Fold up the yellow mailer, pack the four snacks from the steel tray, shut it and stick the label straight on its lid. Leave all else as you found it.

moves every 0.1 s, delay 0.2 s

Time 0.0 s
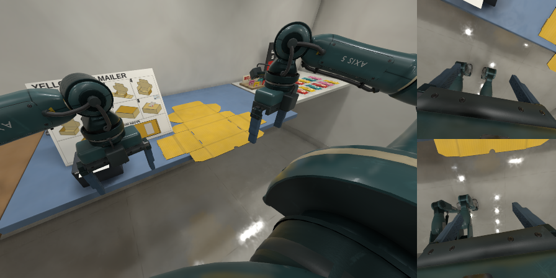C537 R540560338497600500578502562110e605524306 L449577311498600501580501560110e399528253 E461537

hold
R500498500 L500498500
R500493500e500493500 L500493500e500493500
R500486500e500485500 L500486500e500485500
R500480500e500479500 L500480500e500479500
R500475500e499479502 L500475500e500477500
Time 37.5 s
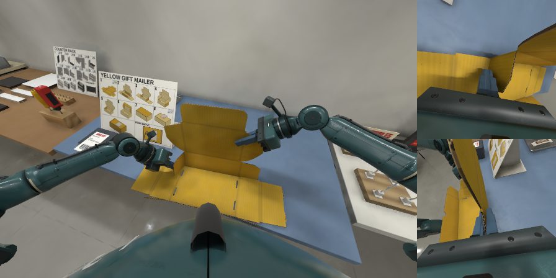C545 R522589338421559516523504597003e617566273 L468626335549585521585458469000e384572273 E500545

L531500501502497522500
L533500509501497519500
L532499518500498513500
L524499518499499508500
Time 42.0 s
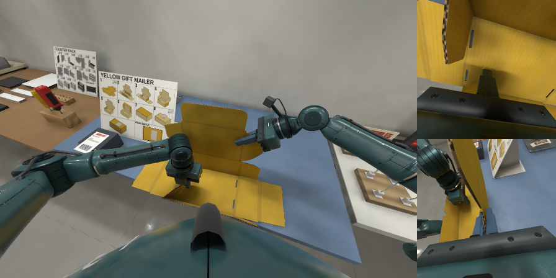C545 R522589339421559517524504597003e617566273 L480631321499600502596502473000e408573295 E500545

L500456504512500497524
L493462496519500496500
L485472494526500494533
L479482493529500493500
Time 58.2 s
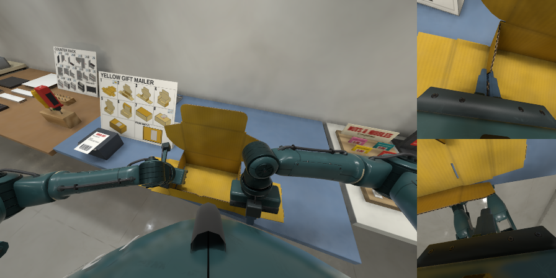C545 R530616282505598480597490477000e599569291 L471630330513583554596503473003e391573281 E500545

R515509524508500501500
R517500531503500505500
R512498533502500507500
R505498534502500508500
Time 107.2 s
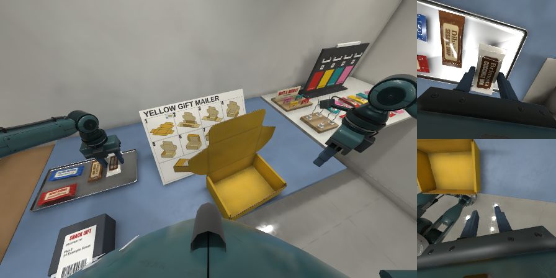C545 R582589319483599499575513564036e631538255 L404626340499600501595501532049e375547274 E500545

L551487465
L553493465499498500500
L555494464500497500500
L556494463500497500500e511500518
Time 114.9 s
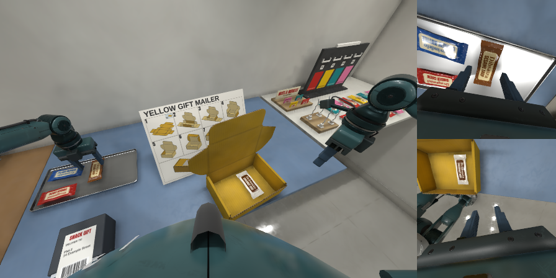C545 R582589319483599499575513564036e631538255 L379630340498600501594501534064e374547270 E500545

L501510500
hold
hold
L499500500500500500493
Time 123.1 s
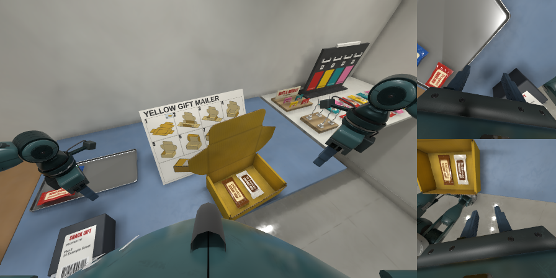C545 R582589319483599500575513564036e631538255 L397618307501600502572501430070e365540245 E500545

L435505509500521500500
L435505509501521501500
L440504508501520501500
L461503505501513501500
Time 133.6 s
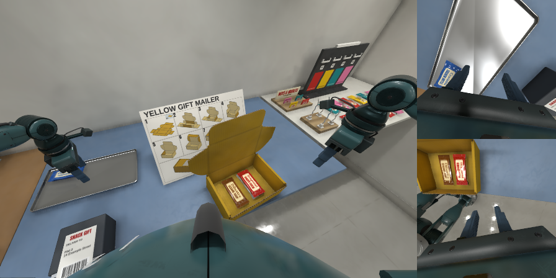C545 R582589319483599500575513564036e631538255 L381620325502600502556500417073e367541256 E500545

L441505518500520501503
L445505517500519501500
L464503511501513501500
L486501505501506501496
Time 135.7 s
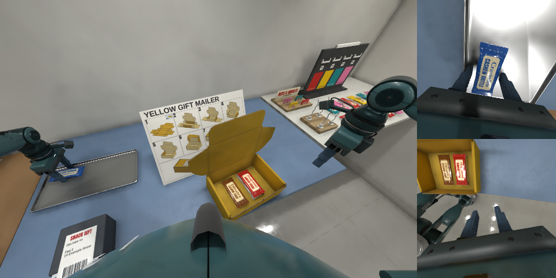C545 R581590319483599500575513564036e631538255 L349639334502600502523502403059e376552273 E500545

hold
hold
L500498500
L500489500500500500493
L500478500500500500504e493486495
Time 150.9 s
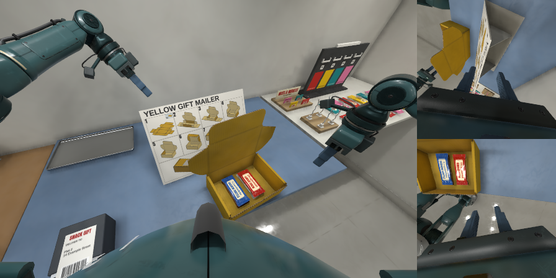C545 R582589319483599500575513564036e631538255 L450564370556582489464537586048e401529300 E500545

L535502512496499492500
L513501504499500497505
hold
hold
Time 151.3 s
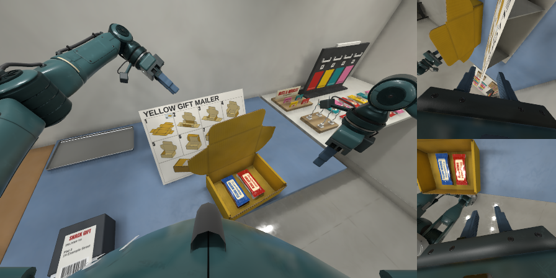C545 R581589319483599499575513564036e630538255 L469565376568571484469548582048e419534308 E500545

L499500500500499500497
hold
L500500500500500500500
hold
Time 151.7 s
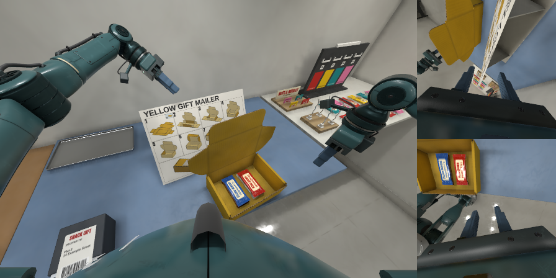C545 R581589319483599499575513564036e631538255 L469565376569571485468548582053e419534308 E500545

L500500500
hold
hold
L499500500
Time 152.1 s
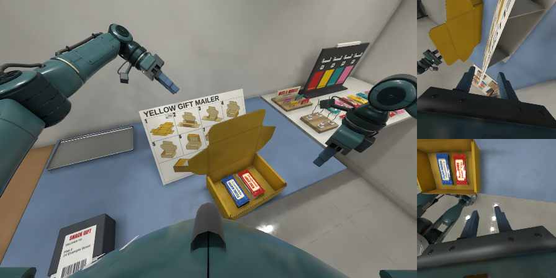C545 R581589319483599500575513564036e631538255 L469565376569571485468548582050e419534308 E500545

hold
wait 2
L503515493500500500494
L506528485500500500480e472515491
L506532483e473515490
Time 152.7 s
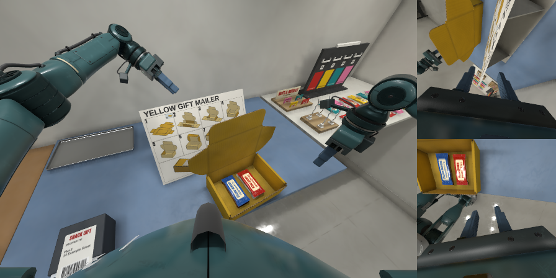C545 R581589319483599500575513564036e631538255 L469565376569571485468548582050e419534308 E500545

L505524487
L504514493
L501505497
hold
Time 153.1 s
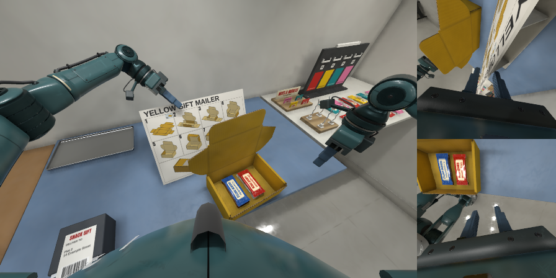C545 R582589319483599499575513564036e631538255 L471578370569571485468548582030e410540305 E500545

hold
L500500500500500500470
hold
hold
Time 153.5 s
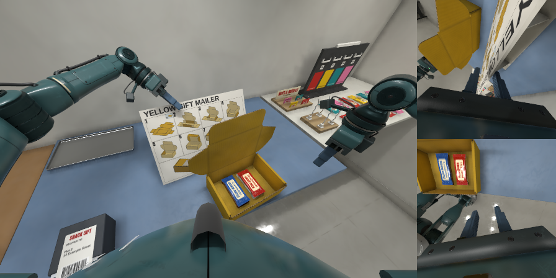C545 R582589319483599500575513564036e631538255 L471578370569571485468548582030e409541304 E500545

hold
hold
hold
hold
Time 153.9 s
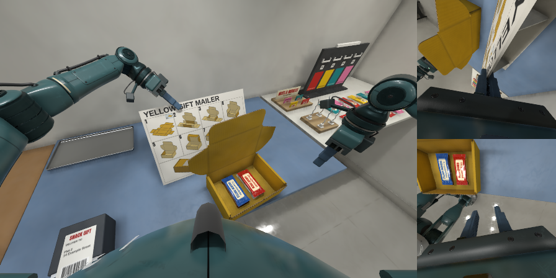C545 R582589319483599499575513564036e631538255 L471578370569571485468548582003e409541304 E500545

hold
L493500497
L484500492
L471499485
L462499480
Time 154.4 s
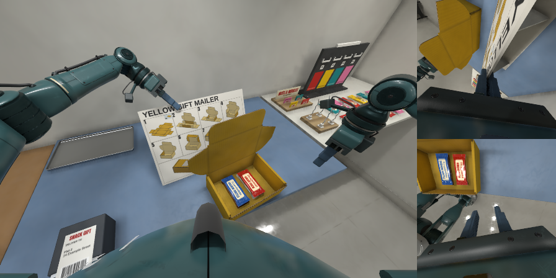C545 R581589319483599499575513564036e631538255 L469578369569571485468548581003e408541304 E500545

L458499478
L458499477
L458499478e471497476
L458500478
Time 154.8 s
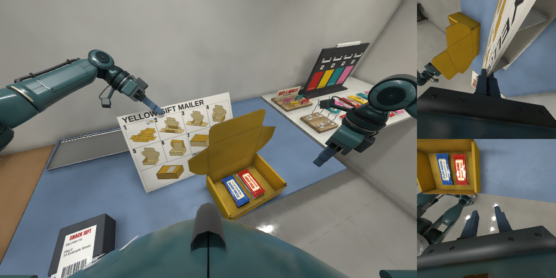C545 R582589319483599499575513564036e631538255 L454578361569571486468548582003e395542296 E500545

L458499479
L459499479
L459499479
L459500479
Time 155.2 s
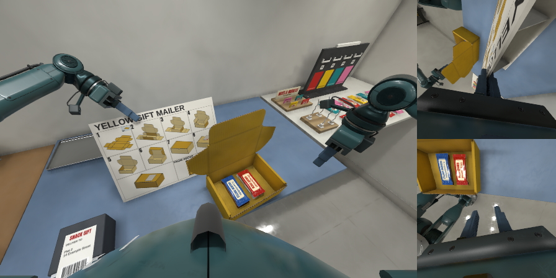C545 R582589319483599499575513564036e631538255 L436578351569571485468548582003e383541285 E500545

L458500479
L459500479
L459501479
L458501479
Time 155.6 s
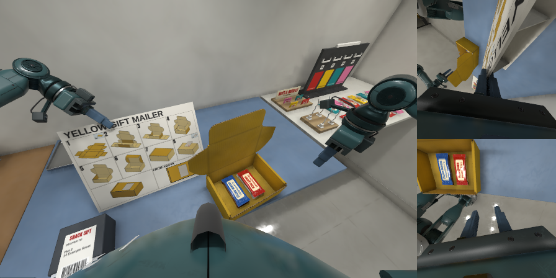C545 R582589319483599499575513564036e631538255 L418578342569571485468548582003e375541274 E500545

L457500479e490494480
L459500479
L467500483
L478500488
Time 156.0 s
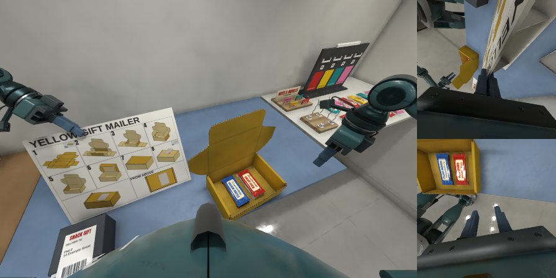C545 R582589319483599499575513564036e631538255 L400578333569571485468548582003e370540265 E500545

L489500495
hold
hold
hold
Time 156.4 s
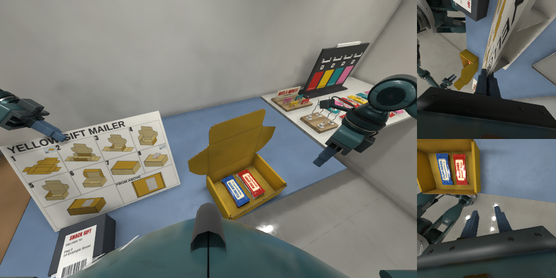C545 R582589319483599500575513564036e631538255 L392578329569571485468548582003e368540260 E500545

hold
hold
L501500500
hold
L501500500
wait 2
L500500500500500500523
hold
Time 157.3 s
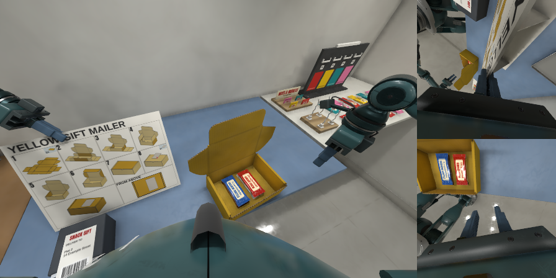C545 R582589319483599500575513564036e631538255 L392578329569571485468548582003e369540261 E500545

hold
hold
L500497502500500500514
L497483509
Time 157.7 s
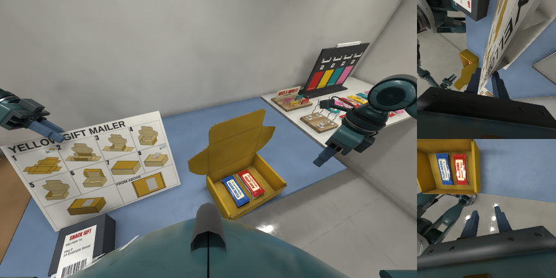C545 R581589319483599500575513564036e631538255 L392578329569571485468548582026e369540261 E500545

L495467515500500500508
L503465503
L514472484
L522480470
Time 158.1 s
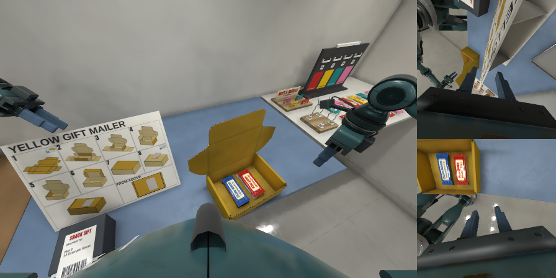C545 R582589319483599499575513564036e631538255 L391569333569571485468548582042e370538265 E500545

L525485467
L517492477
L506497491500500500503
hold
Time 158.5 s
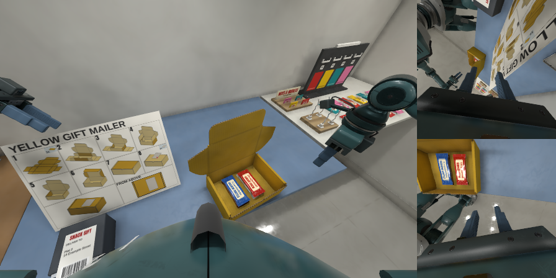C545 R581589319483599500575513564036e631538255 L400561321569571485468548582042e366537255 E500545

L500501501500500500497
hold
hold
hold
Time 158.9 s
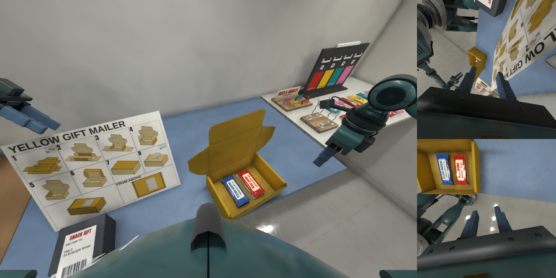C545 R582589319483599499575513564036e631538255 L401561320568571485468548582041e366537252 E500545

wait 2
B498497504
B493492511
B488486519
B484480526
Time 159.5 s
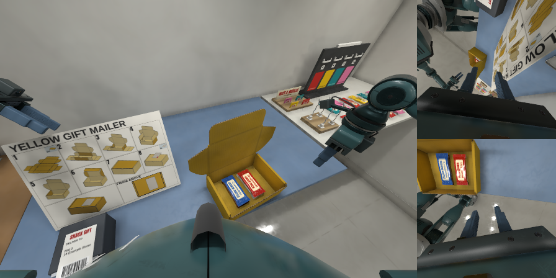C545 R582589319483599499575513564036e631538254 L401561320569571485468548582040e366537253 E500545

B481475533
B478470539
B475467543
B473464546
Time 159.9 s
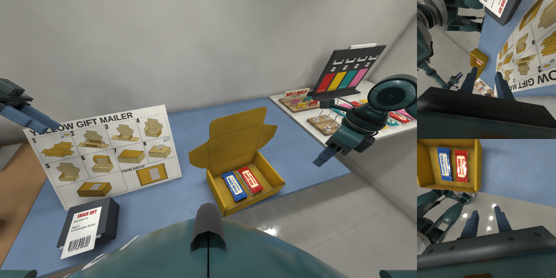C545 R582589319483599499575513564036e630538254 L401561320569571485468548582040e365537255 E500545

B472463548
B472462549
B472463549
B473464547
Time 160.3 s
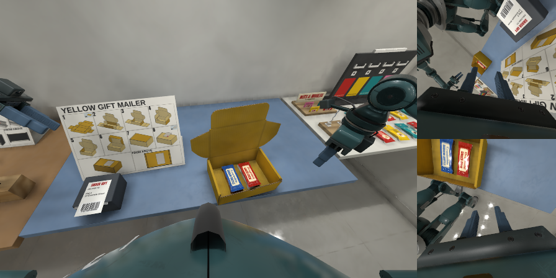C545 R582589319483599499575513564036e629538254 L401561320569571485468548582040e365537256 E500545

B475467544
L500500500 B477470539
B480474534
B484479528
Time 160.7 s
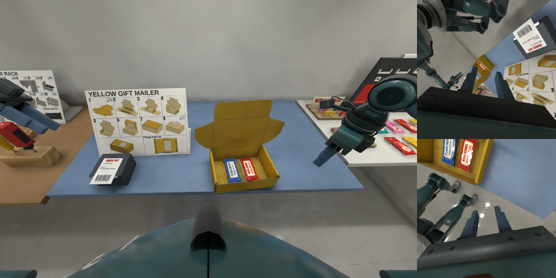C545 R581589319483599500575513564036e630538254 L401561320569571486468548582040e365537256 E500545

B488485521
B492491513
B497496505
hold
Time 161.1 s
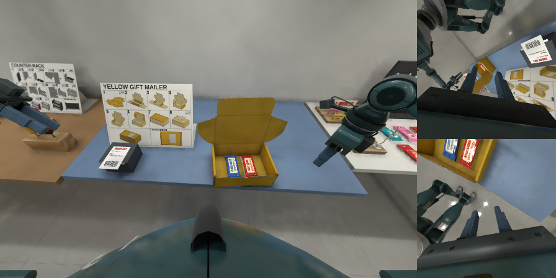C545 R581589319483599499575513564036e630538255 L401561320568571486468548582040e365537253 E500545

hold
hold
hold
L510502502509515501500
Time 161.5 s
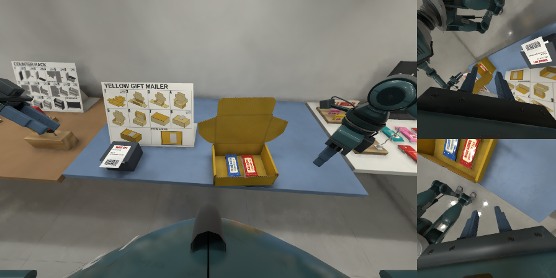C545 R581589319483599499575513564036e631538255 L401561320569571485468548582040e366537252 E500545

L520504505518530502500
L526504507521536503500
L525504507522536503503
L524504507522536503500
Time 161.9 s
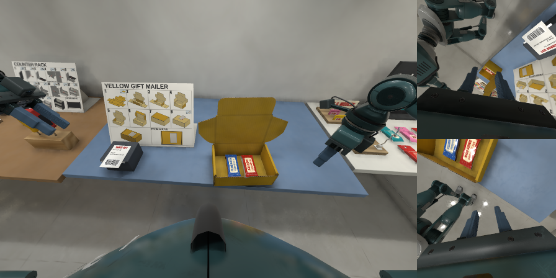C545 R581589319483599499575513564036e631538255 L406562322562576479492532594040e367537256 E500545

R500499500500499501500 L523504507522536503495
R498497500502495503500 L524504507521536503500
R497495500504491505500 L524504507521536503500e508498516
R496494501505489507500 L524504506521535502500e507497514
